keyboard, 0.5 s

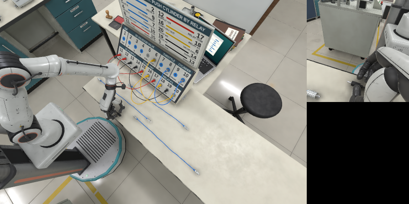R -272 883 251, 30 90 -31, -69 -2 -73, 7, tips 24 46 155, 25 87 157, 9 62 105, -14 57 94, -30 56 84. Base. Camera 892, -4 93 36, 100 5 0

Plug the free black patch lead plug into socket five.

> d2 f7 s2 q1 l1
